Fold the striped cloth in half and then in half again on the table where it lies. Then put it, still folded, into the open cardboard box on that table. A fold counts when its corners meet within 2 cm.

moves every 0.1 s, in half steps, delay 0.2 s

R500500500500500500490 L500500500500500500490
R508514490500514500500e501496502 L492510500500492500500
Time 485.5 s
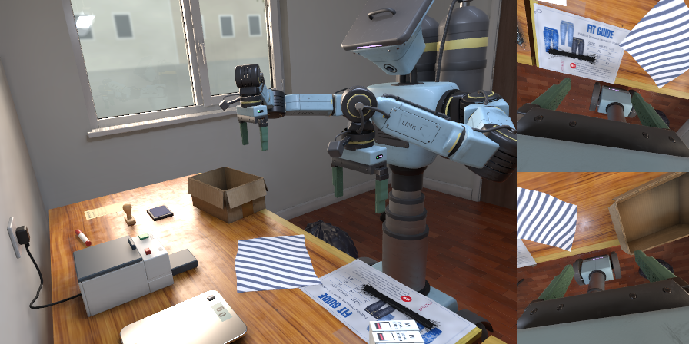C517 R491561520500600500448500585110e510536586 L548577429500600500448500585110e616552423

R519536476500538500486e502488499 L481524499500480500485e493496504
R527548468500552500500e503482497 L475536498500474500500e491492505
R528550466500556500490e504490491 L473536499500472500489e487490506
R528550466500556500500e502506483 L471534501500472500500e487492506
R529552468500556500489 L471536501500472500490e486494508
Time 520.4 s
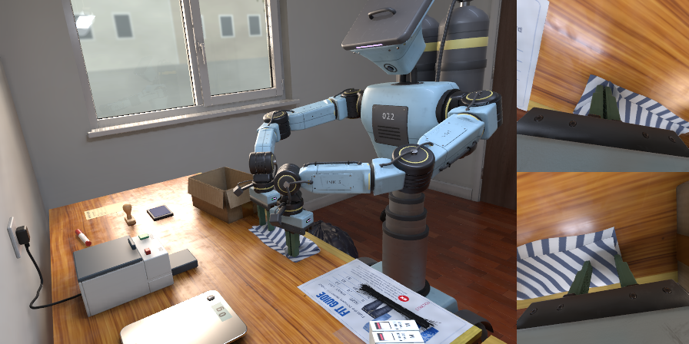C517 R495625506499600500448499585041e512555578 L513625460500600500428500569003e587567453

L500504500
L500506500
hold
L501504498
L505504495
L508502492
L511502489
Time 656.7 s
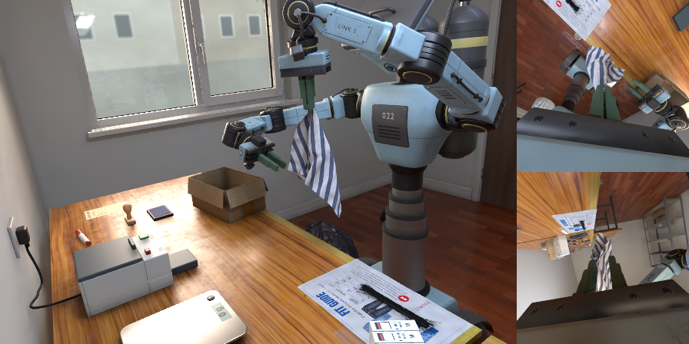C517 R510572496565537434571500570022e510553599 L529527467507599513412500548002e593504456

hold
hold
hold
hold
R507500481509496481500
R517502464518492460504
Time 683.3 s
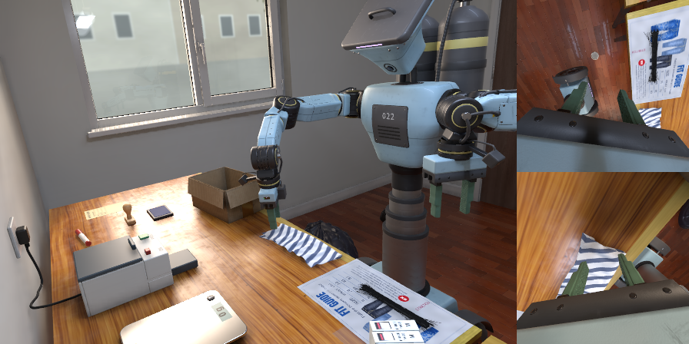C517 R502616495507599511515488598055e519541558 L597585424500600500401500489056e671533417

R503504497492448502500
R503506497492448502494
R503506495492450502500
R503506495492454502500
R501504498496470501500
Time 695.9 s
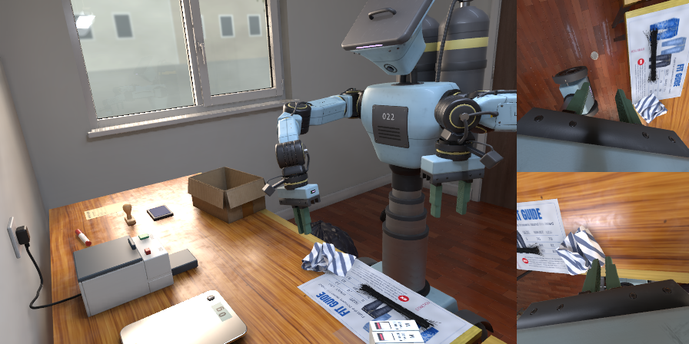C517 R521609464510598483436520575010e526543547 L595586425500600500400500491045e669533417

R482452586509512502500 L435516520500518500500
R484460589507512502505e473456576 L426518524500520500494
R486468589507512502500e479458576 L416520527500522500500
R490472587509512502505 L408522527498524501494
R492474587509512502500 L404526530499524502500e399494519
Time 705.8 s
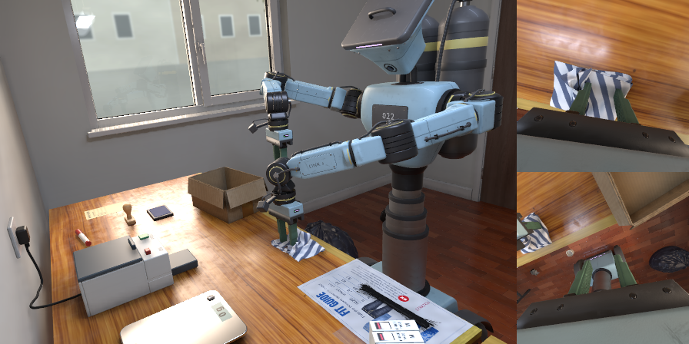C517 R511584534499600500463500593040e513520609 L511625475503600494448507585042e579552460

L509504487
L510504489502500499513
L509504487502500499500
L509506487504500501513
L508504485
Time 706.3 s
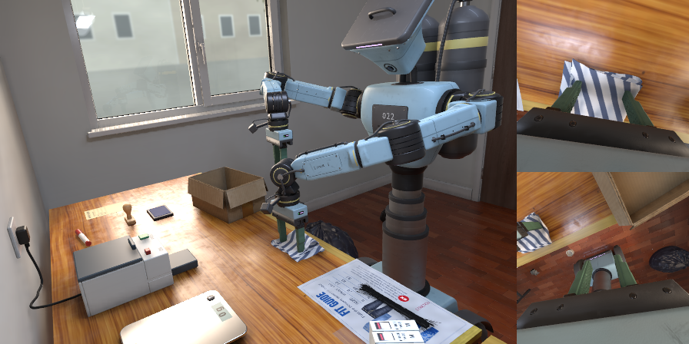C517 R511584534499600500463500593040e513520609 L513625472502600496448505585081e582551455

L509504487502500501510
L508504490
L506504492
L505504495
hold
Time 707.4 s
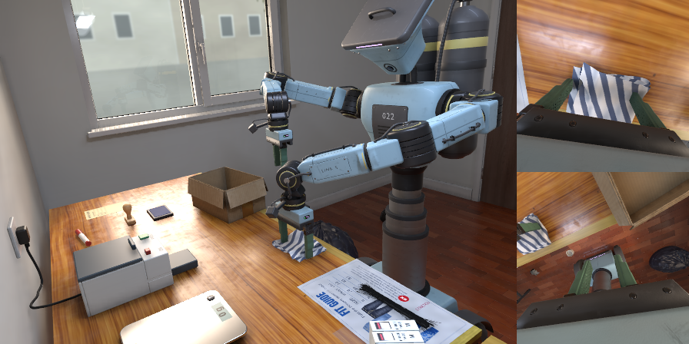C517 R511584534499600500463500593040e513520609 L515625468501600499448501585104e585551450

L511504534
L512504546
L514504554
L517504556
L515504550
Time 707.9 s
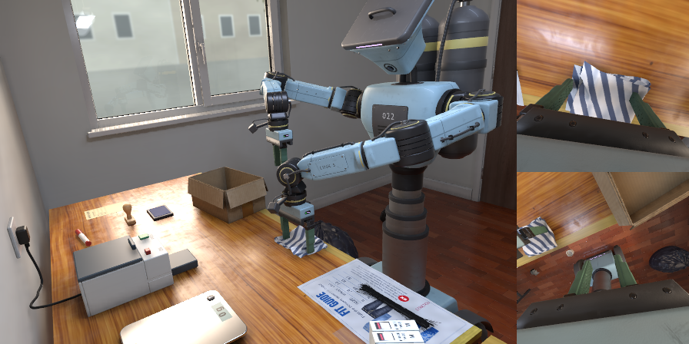C517 R511584534499600500463500593040e513520609 L517625474501600497448503585104e584551451

L513504542
L510504528
L505502517
L503504510
hold
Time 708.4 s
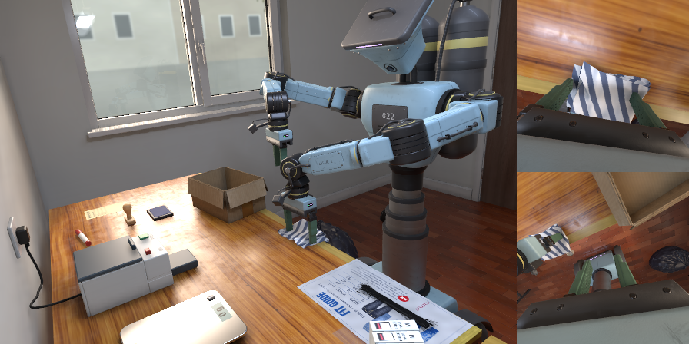C517 R511584534499600500463500593040e514520609 L521625486501600497448503585104e583550453

hold
hold
R507506496492512502504 L507476494502500499497
R512512493485524504508 L513450486504498499489
R517516487479530506500 L524440473504496501500
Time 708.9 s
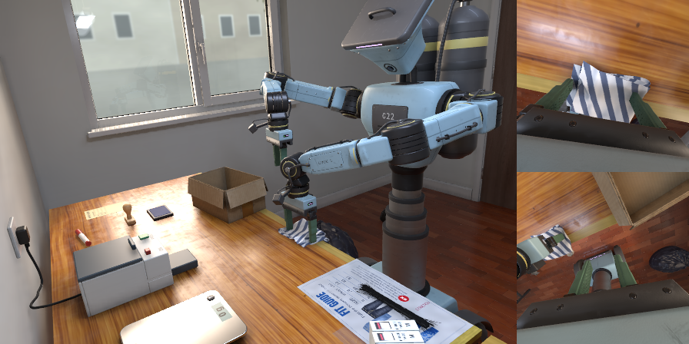C517 R511584534499600499464500593040e513520609 L521624487501600497448503585104e583550453

R520520480475534509505 L537444461502492501491
R520526474473540509500 L550448447502488499500e549458441
R521528472472542510504 L557448441502488499491e558460439
R521528472470544510500 L558448439500488500500
R522528467470544510505 L558450437499486498492
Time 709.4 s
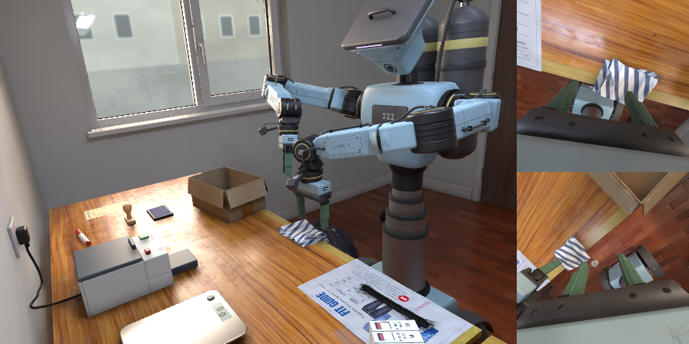C517 R516590529488597479495520598058e514522613 L531609477501600500442500582077e592542441

R525530462469542508500 L556456437499486498500
R526534458469542508503 L556462437499486498494
R528542451470544510500 L556468439502486499500
R533546444470544510504e488550402 L556474439502486499493e571486464
R534546441469544508500 L556476439499484498500e567484472
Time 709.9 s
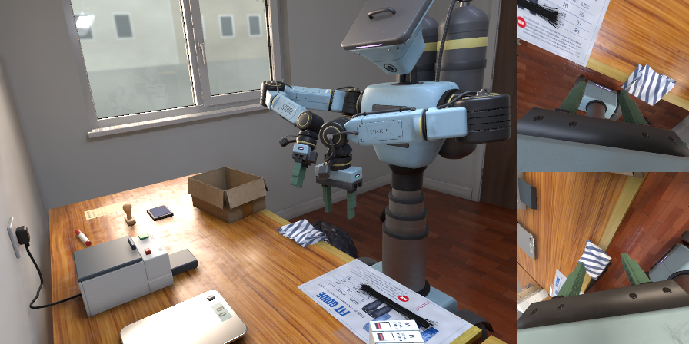C517 R523598519467587462530547583065e511528607 L546597460501600500432500573060e610535426

R533546444470544510503 L554476440499484498497e566486476
R530548449472540510500 L553480442499486498500
R526550452473536509500 L553482442500486500500
R520548459477532508500 L550486445500484500500
R516544469481526505500e530550436 L545490453499484498500
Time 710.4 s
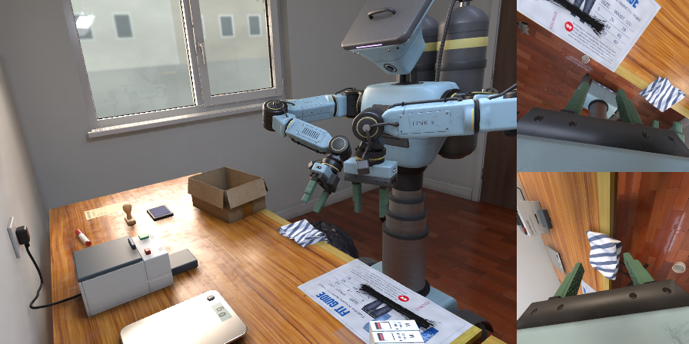C517 R531612504444571458551570550072e511546579 L561590443501600501422500563051e629532418

R510528483488514503500 L528496472
hold
L500500500
R498500501 L500500500
R495502497500500500509
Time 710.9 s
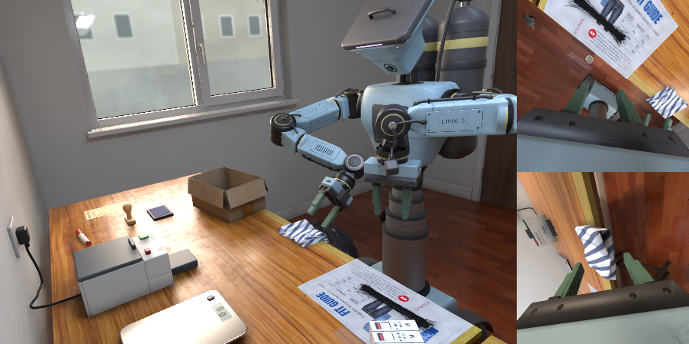C517 R534619498435564460555577533072e517557565 L569589435501600501417501556051e641532416

R480510487
R463518477502502499515
R457522472
R462520473
R470516481
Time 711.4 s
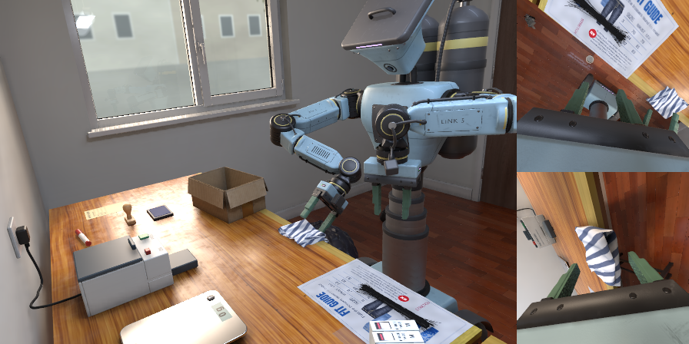C517 R529622495434565461555576533088e517557565 L569589435501600501417501556051e640532416

R478512487500500500488
R490500494
R502486499500498500474
R507480504
R508482506500500500484
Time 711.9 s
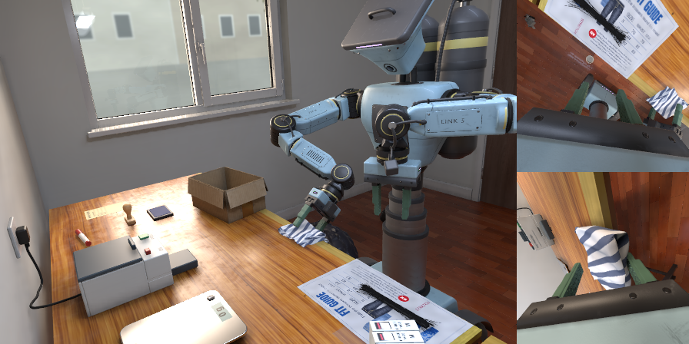C517 R523624491434565461555576533069e517558566 L569589435501600501417501556051e640532416

R508494506
R507504504500500500486
R507510504
R507510504500500500490
R507508504
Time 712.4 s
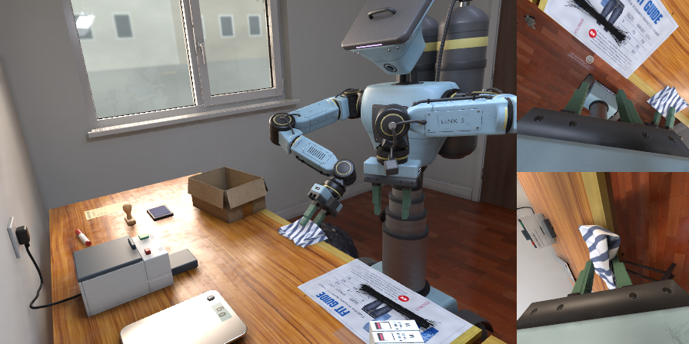C517 R525622492435565461555576534032e516557566 L569589435501600501417501556051e640532416

R505508505500500500489
R505508505
R505508503500500500494
R507506502500500500494
R505506503
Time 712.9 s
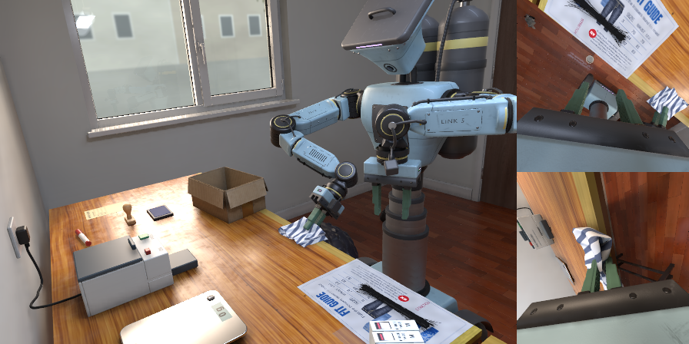C517 R527625493435565461555576534006e517559566 L569589435501600501417501556051e640532416

R502506501
hold
hold
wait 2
R500490500
R498476499505500495500
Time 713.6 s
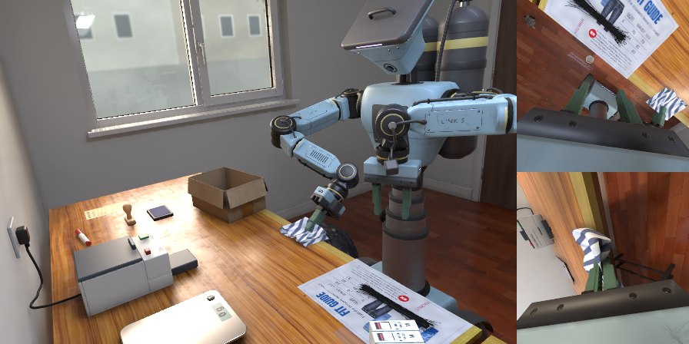C517 R527625493434564460555577533004e517560565 L569589435501600501417501556051e640532416

R493468498509500487500
R489466499511500480500e489460513
R487466499516500475500e486452518
R487466499519500470500
R487468499520500468500
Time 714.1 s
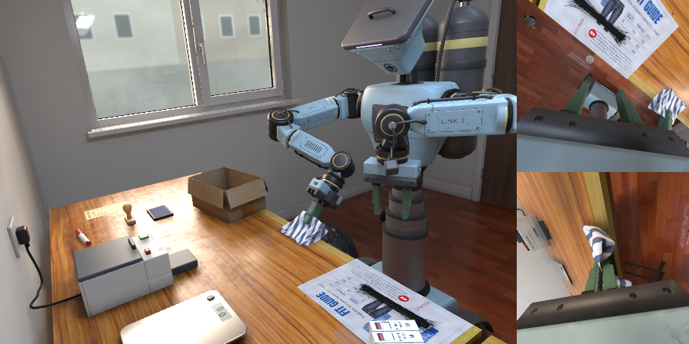C517 R526618493442574465563568539004e515553568 L569589435501600501417501556051e640532416

R487468499520500468500
R488470503520500468500
R491474505518500466500
R493478504518500466500
R493480506520500468500
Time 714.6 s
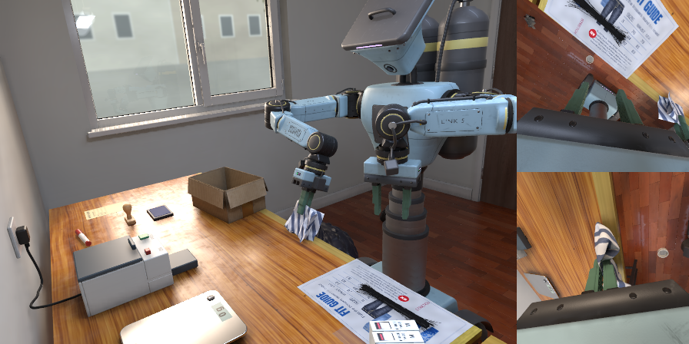C517 R522609494468593481579537549004e513544572 L569588435501600501417501556051e640532416

R493482506521500470500
R493482506518500468500
R493482506520500468500
R491482506521500470500
R492484508520500468500
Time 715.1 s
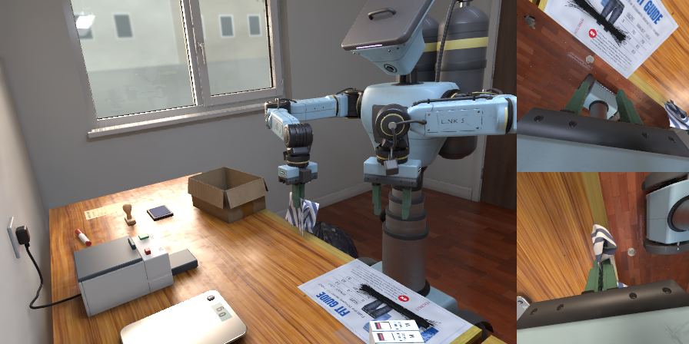C517 R520604495498600499585502552004e513543570 L569589435501600501417501556051e640533416

R492490510519500470500
R498496507510500483500
R501498502503500495500
hold
hold
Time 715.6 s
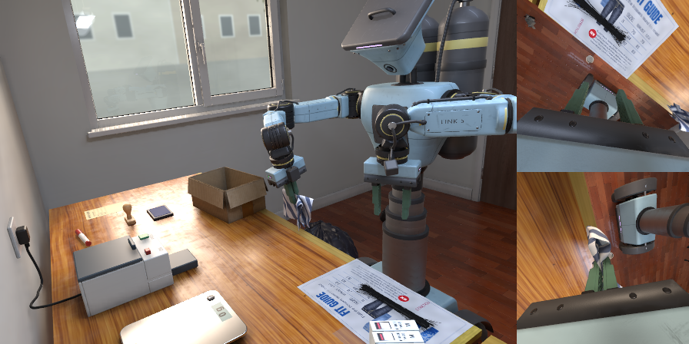C517 R519601497521597513582475551004e516545564 L569589435501600501417501556051e640533416

hold
hold
hold
hold
hold
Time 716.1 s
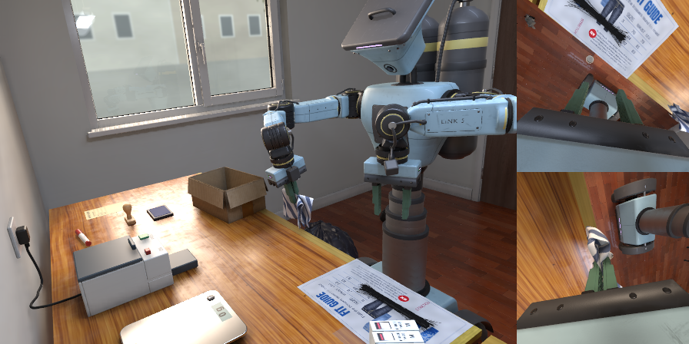C517 R519601497521597513582475551004e516545564 L569589435501600501417501556051e640533416

hold
hold
hold
hold
R499500498500504500500
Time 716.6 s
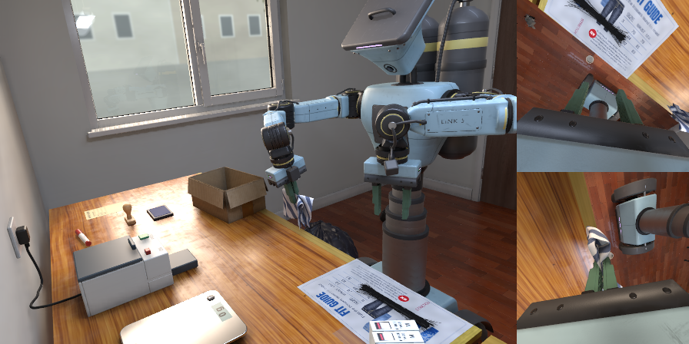C517 R519601497521597513582475551004e516544564 L569589435501600501417501556051e640533416

R498498486499520504500
R496494470498536507500
R496490464498542507500
R496490464496544509500
R496492464496546509500
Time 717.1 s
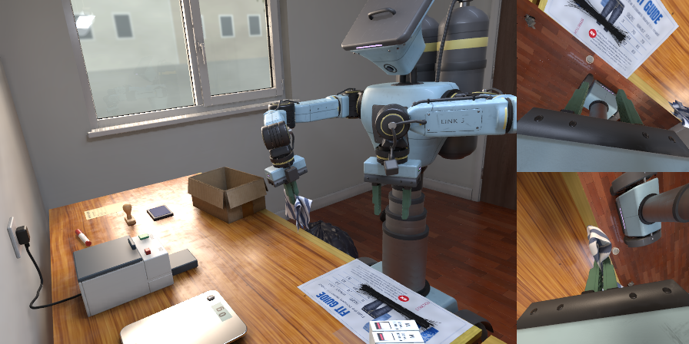C517 R518600493520598508591479535004e517544563 L569589435501600501417501556051e640533416

R495492464496544509500
R496492464496544509500
R499492465498544507500
R497494466496544501500
R496496464495544497500
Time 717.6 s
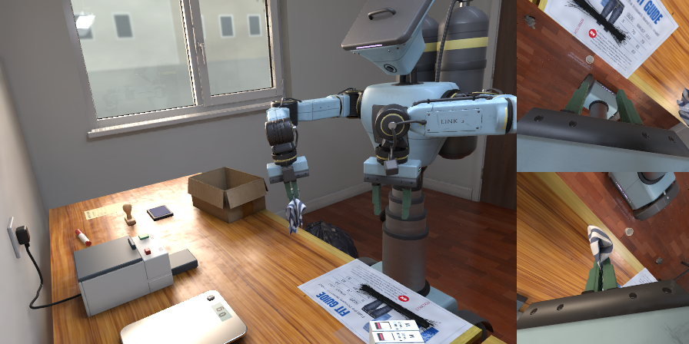C517 R517597483513599498599487494004e519542558 L569589435501600501417501556051e640533416

R497500466496544493500
R499502465495544491500
R499502465494544491500
R499500465494544491500
R497500466495544491500
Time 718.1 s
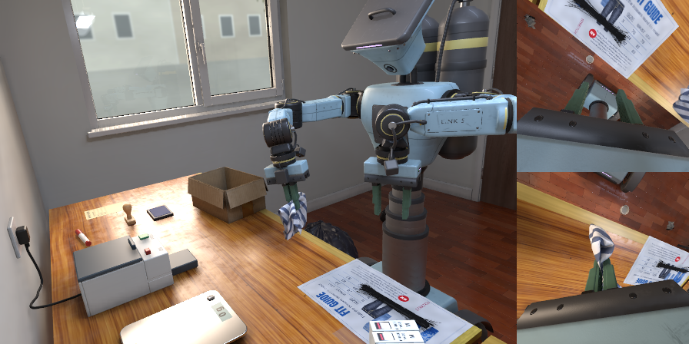C517 R517597473515598489587481454004e522542553 L569589435501600501417501556051e640533416

R497502466495544491500
R499504465494542491500
R497504472494538491500
R494512485493530489500
R494520500491520490500
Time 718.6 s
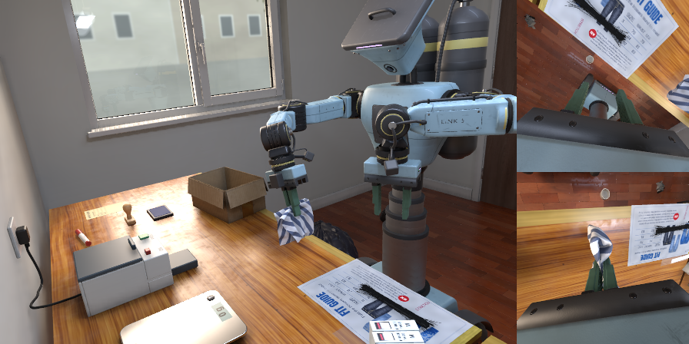C517 R516598464517596477560472425004e525544549 L569589435501600501417501556051e640533416

R492528515490508492500
R490532525488502493500
R489532530488500493500
R490530532488500493500
R490528532488500493500
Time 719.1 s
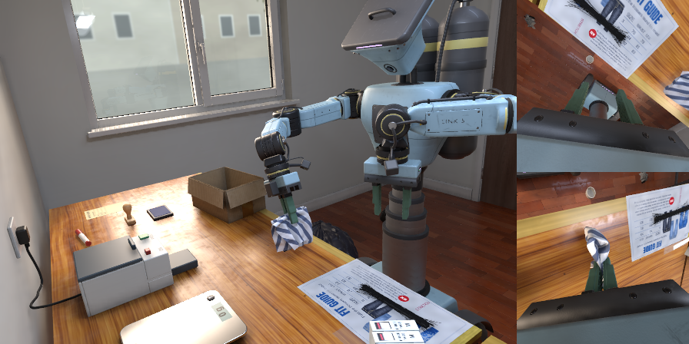C517 R514604466521592466547460421004e520550556 L569589435501600501417501556051e640533416

R490528534488500493500
R490526534488500493500
R490526534488500493500
R490526534490500492500
R490526534490500492500
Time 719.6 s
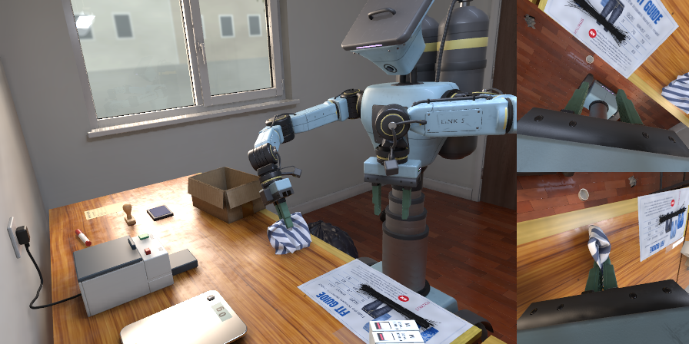C517 R511612475527586456544448427004e515558570 L569589435501600501417501556051e640533416

R488524534490500492500
R488522534490500494500
R488522534493498496500
R490520532493498496500
R489518528495500495500
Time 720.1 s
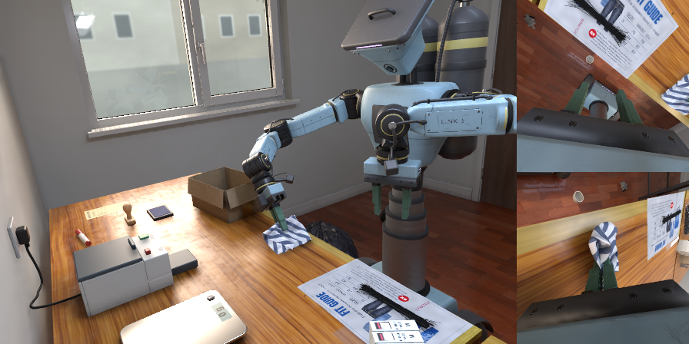C517 R508619485532579448541439432004e513565583 L569589435501600501417501556051e640533416

R492516525497500497500
R495508514
R499502504
hold
hold
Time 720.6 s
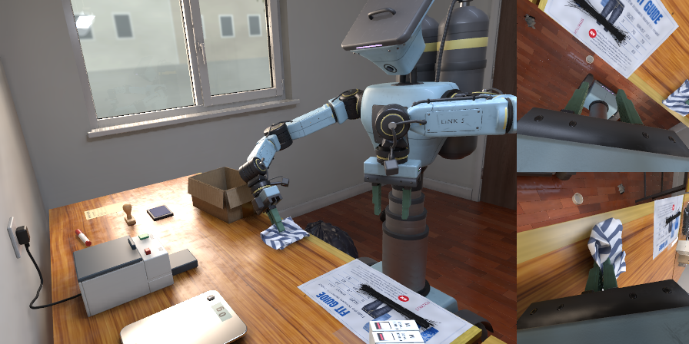C517 R506622491534577446540436435004e513569590 L569589435501600501417501556051e640533416

R499498498500502500505
R501496498498502501514
R503494497501500502500
R500496500505500503500
R494496510513500509500
R488494524523496517500
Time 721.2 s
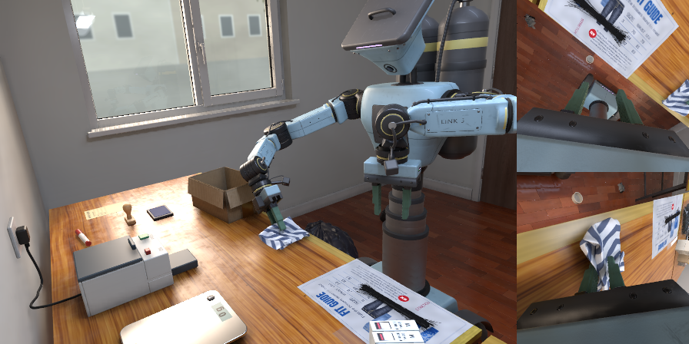C517 R507621490533577446540436434018e513568590 L569588435501600501417501556051e640533416

R488480524525486524500
R494470518524474529497
R501468510521464532509e495448466
R507470504518458528493e499452465
R514480496513452524500
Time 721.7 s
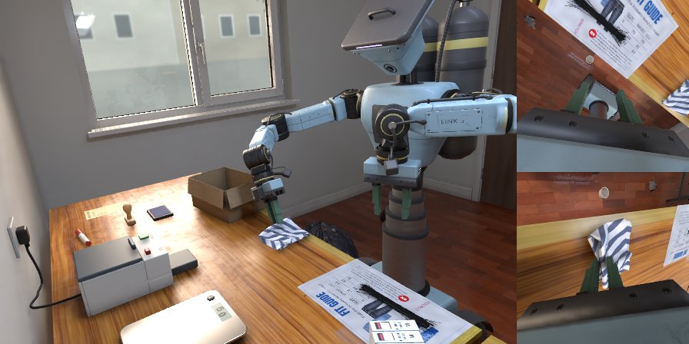C517 R504617495521592466560460431015e511559587 L569589435501600501417501556051e640533416

R520492490509448518497
R524498487507448517500
R525496487507448517500
R527496486507448517500
R527498485507446517497
